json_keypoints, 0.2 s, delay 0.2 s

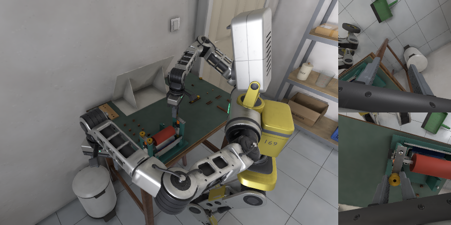R 347 -13 187, 0 0 -100, 6 100 0, 22. L 480 372 221, 1 0 -100, 98 20 1, 60. Base. Camera 158 684 805, 23 -72 -65, -95 -32 2
{"right": {"points": [346.6, -13.2, 306.8, 345.3, -34.1, 186.7, 347.9, 8.0, 186.8]}, "left": {"points": [478.9, 371.3, 340.6, 518.9, 379.5, 220.8, 440.2, 363.5, 220.3]}, "base": [0.0, 0.0, 0.000]}

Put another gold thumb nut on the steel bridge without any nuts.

{"right": {"points": [347.4, -12.3, 304.7, 339.1, -17.6, 184.7, 356.0, -6.7, 184.7]}, "left": {"points": [479.4, 371.5, 340.4, 519.4, 379.7, 220.7, 440.7, 363.6, 220.2]}, "base": [-0.2, 0.0, 0.000]}
